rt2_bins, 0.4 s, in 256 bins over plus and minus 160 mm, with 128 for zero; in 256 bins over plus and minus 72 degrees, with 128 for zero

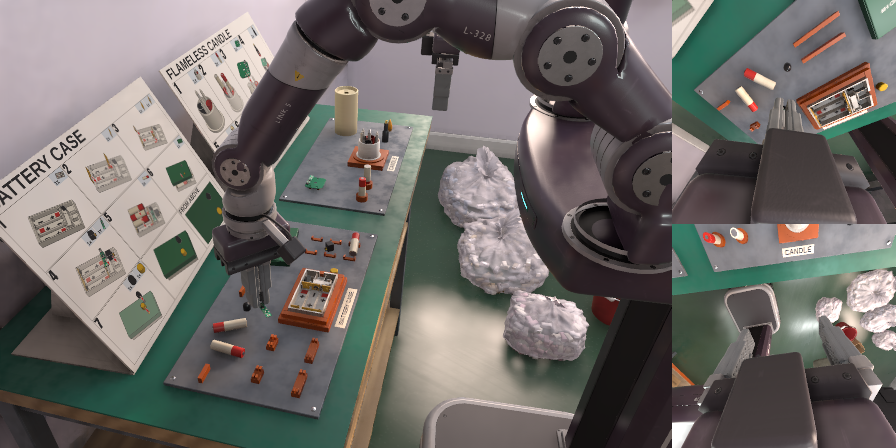R 276 -308 999, 0 0 -100, 0 -100 0, 94. L 512 183 868, 1 0 -100, -74 -67 -1, 5. Camera 295 755 1418, 14 -80 -58, -98 -18 0

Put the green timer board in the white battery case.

0 128 128 128 128 128 128 0 100 79 128 128 128 187 243
